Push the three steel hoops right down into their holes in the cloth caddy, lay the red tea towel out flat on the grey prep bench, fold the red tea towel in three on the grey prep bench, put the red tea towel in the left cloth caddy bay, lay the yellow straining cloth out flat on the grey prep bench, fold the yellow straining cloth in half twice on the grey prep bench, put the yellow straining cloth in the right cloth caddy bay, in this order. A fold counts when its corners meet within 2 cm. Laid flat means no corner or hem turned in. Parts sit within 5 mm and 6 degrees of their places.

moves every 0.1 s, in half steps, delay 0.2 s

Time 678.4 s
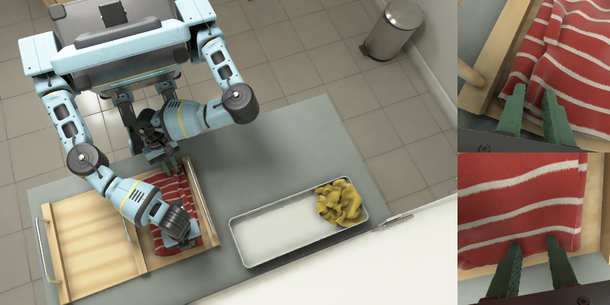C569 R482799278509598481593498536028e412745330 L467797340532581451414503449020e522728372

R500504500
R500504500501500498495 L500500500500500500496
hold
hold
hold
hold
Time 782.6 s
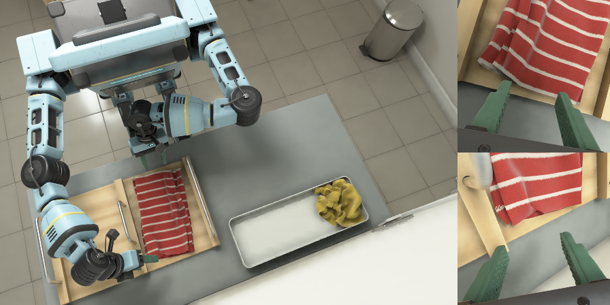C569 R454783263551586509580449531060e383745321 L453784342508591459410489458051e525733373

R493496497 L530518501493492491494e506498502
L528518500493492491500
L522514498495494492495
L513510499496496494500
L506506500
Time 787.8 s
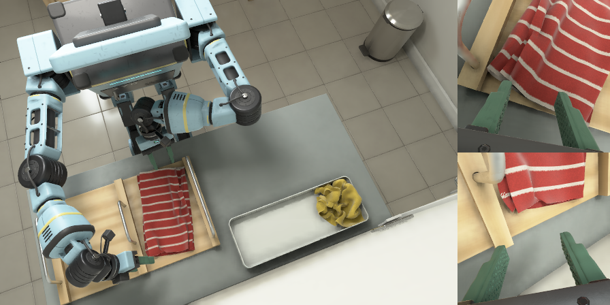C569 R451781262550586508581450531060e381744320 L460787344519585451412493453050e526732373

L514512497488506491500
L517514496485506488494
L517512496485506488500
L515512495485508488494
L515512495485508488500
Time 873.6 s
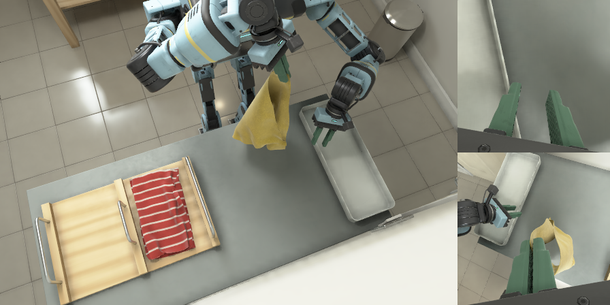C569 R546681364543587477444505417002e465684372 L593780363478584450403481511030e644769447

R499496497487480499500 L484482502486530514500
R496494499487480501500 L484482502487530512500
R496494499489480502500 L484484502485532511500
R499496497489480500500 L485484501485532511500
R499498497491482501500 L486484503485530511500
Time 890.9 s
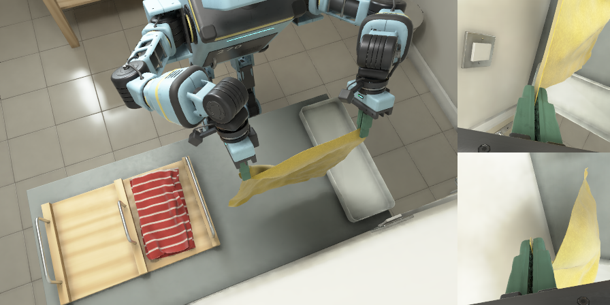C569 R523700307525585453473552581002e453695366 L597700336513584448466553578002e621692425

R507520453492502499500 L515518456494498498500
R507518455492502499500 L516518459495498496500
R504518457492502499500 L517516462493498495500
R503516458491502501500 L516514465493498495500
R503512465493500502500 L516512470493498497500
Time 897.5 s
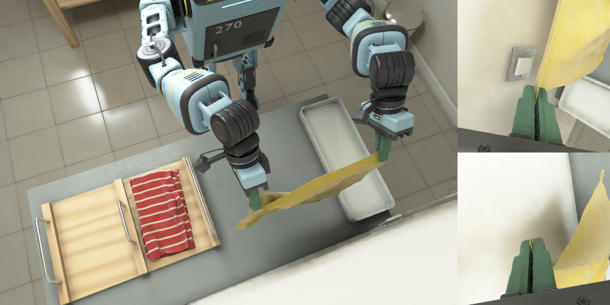C569 R527691288526579444475561575002e470681373 L602691318518578440469562572002e592684419

hold
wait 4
R497506497497498501500 L507506498498500499500
R498512493494494504500 L508514495496500499500
R500520489492492505500 L512520492496498499500
R502522488489490506500 L513524490494498498500
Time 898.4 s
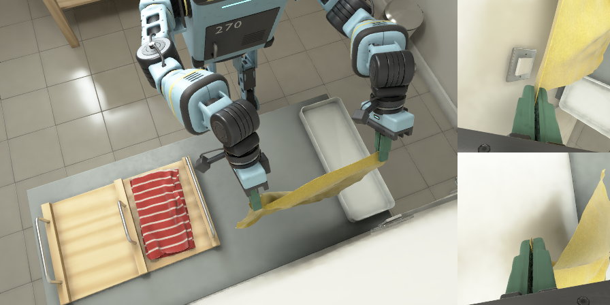C569 R527691288526579444474561575002e469682373 L602691318518578440469562572002e593685419

R501526486488486508500 L513528490491498496500
R501530486486484509500 L513534488491498496500
R504534484484484509500 L517536485491498496500
R505534482484482509500 L517536485491498496500
R503534482483482511500 L518538488490498494500
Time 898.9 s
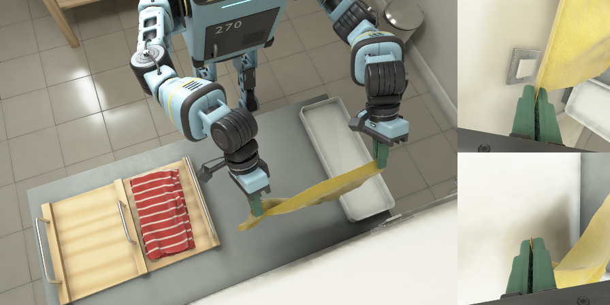C569 R529698285529574440462567564002e465686371 L604697315520573435470568567002e600694418

R502534484483482511500 L517540489489498496500
R501534487484482509500 L516538491491498496500
R498532489486482509500 L513534494491498496500
R493530495489482513500 L508532501
R491532501492482516500 L505532508502500501500
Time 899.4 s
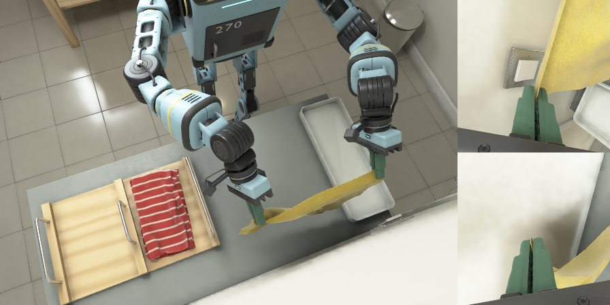C569 R531707282534567435448572546002e459693369 L606707311524566429473575561002e607705418

R489530506493482517500 L503530514506500502500
R487530512495482518500 L502532516506498502500
R487530512496482516500 L502530518504498501500
R487530512496480516500 L501530520504498501500
R486532514495480518500 L500534522506498502500
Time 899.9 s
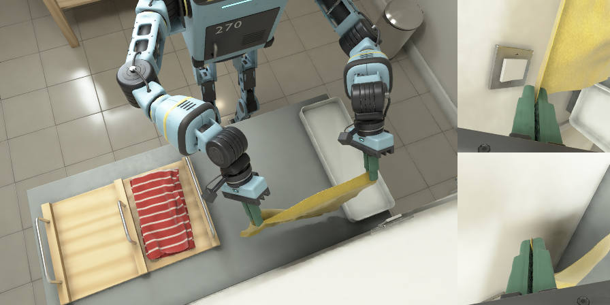C569 R531715283538567436432567531002e454697368 L606715313523566429473575561002e611711419

R486534518495480518500 L500536523506498502500
R484536526493480519500 L497538529506498502500
R481538533493478519500 L496538533
R479542537492476521500 L494540538504500501500
R479546539492474521500 L492544542
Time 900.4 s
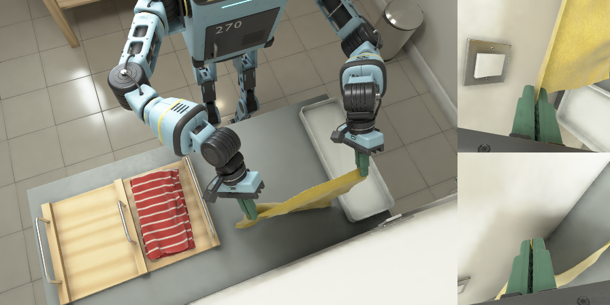C569 R529723289540570441419557513002e447700368 L603723318522569431472572563002e615718422

R479548539492474521500 L492546544504498501500
R477546536492474521500 L494546543506498500500
R477544538492474521500 L494544543
R478546541492476521500 L495546545504498501500
R478546541492476521500 L493546545504498501500
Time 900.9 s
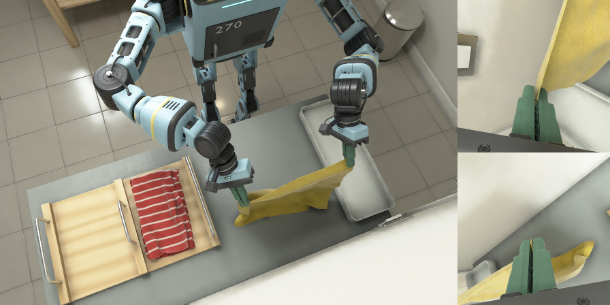C569 R525735300542573445410543489002e436705370 L599734329522571433472570566002e621728427

R477546538492474521500 L492544544506498502500
R475546537494474521500 L492542544
R474546539494476521500 L492542542504498501500
R474542539491476522500 L494544543504498500500
R476540536491476522500 L494544543504498500500
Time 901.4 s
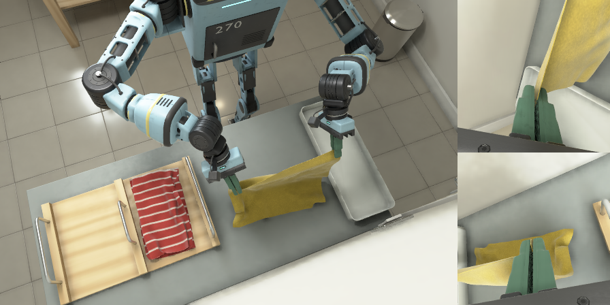C569 R521745310542575450410528467002e428708372 L596745339520573435471568568002e626737433

R475536531492476521500e479498509 L494540538504498501500
R477530526492476521500 L496536533504498501500
R480522518494486515500 L500526528504496500500
R482520512 L505516521
R485514505 L506510513
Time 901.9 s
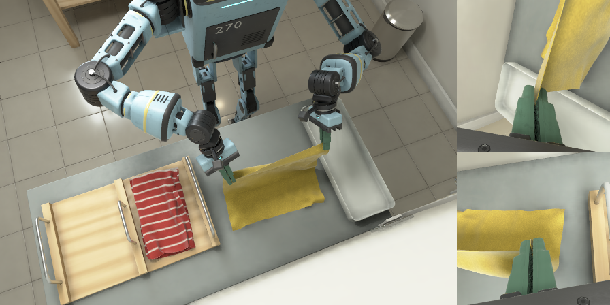C569 R516756321541579455418509443002e422709375 L591756350519575437470565570002e628745438

hold
hold
L512502502
hold
hold
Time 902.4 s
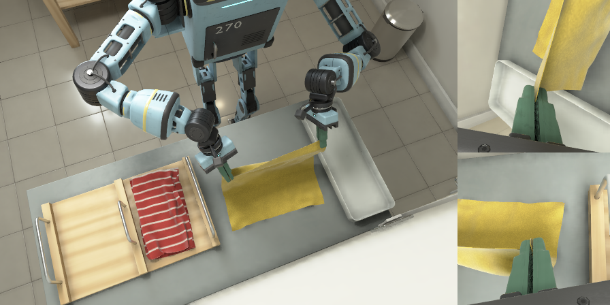C569 R515759323540580455419507441002e421710375 L590759352519576438470565570002e628746439

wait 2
R487508506498498506500 L508508512
R486514514497494507500 L505516521
R484520519496490511500 L503522527
R482524525495486513500 L501524530
R478532530494484515500 L500530539502498501500
R476536536493480517500 L499534542
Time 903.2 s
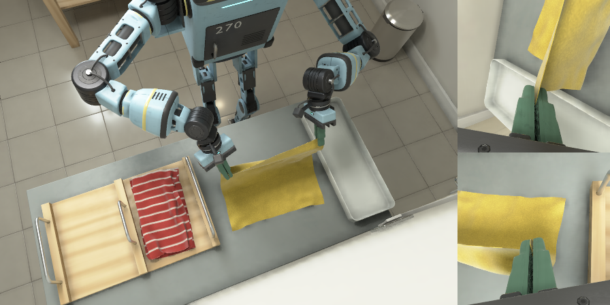C569 R515760326540580456422505438002e420710376 L589761355519576438470565570002e629748441

R473538541493478519500 L495538547503496499500
R471542542493478519500 L493540551503496497500
R471542542493480519500 L493540551
R471540542493478519500 L495540552504498500500
R471540540493478519500 L494540554
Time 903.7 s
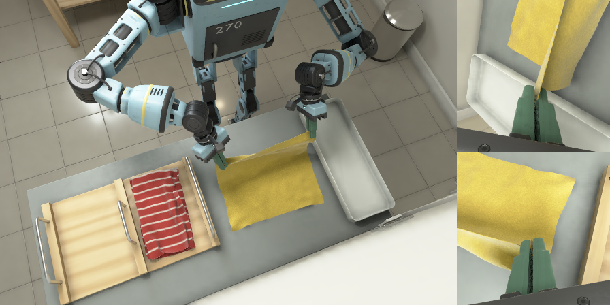C569 R510770338539583459436492423002e415713379 L585770366518577439470564571002e630754447

R476540540491478518500 L491536550
R475538542491478518500e491502507 L492536548503496499500
R475536542493478517500 L493536545
R477532536497484514500 L494532543
R479532533500488511500 L493530540
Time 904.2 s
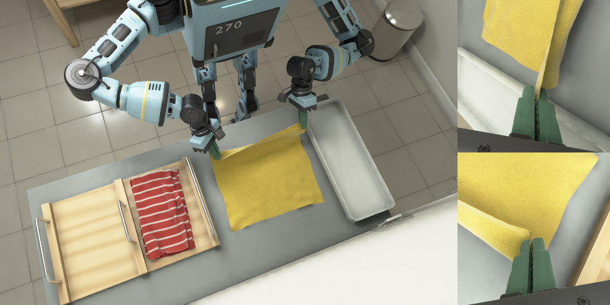C569 R505780350536585461456479413002e411715381 L581780379518578440469562572002e631761454

R479528533498490510500 L494528536
R479526533498490510500 L493528534
R480522531499490508500 L494524532
R483522528501488509500 L495522530
R484520524501488509500 L495518528
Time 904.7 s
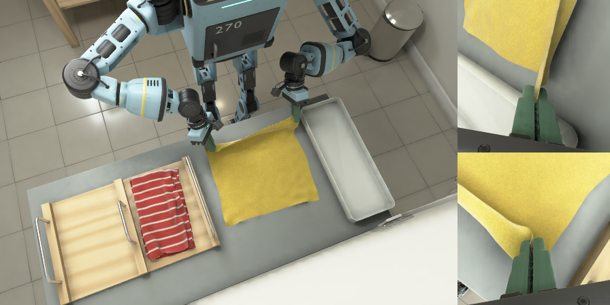C569 R501788359534587465469475408002e409717383 L577788389518578440469562572002e631765460

R486518520499490508500 L496516526
R487514516 L498514523
R489510513 L502510518
R491506507 L505506510
hold
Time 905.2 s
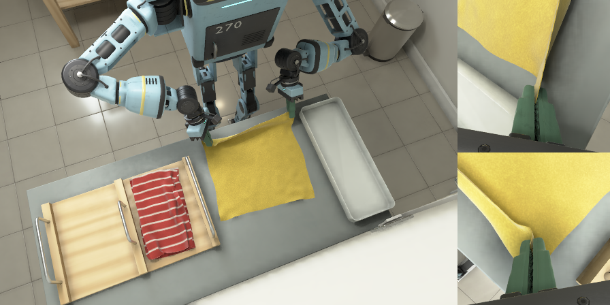C569 R499792366533589468479474406002e407719384 L574792396518578440469562572002e630768464

hold
hold
R492502503502498505500 L506504507503498499500
R492506510504496506500 L505506508504498500500
R490508513506496507500 L505508510504498500500
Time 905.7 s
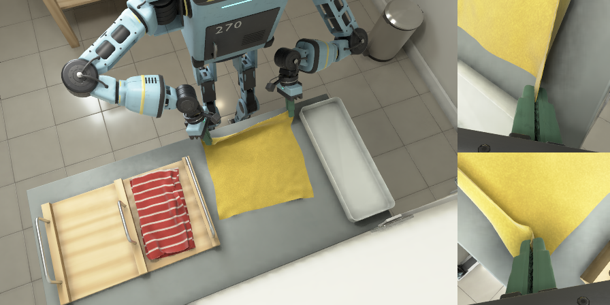C569 R498793367533589468479474406002e407719385 L574793397518578440469562572002e630769464

R486508518508494507500 L505508510506498500500
R485508522510492508500 L504510512506498500500
R485510527511490511500 L503512514508498501500
R485510527513490511500 L502514516509498499500
R484510526513490510500 L504512517509498499500
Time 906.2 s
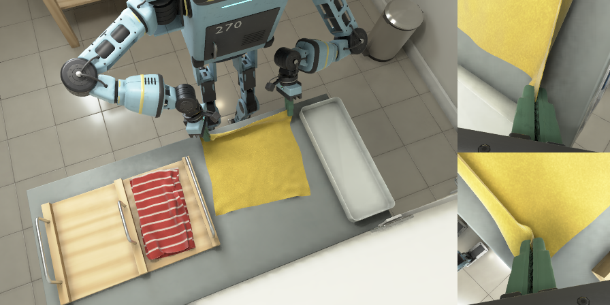C569 R496795372532592476484480403002e406719385 L573795399517581443469559574002e630769465

R482510523513490510500 L505512515508498501500
R483510521513490511500 L503512514508498501500
R487508516e505492493 L503510510507498498500
R489508511502496505500 L504508506e501498496
L505504504
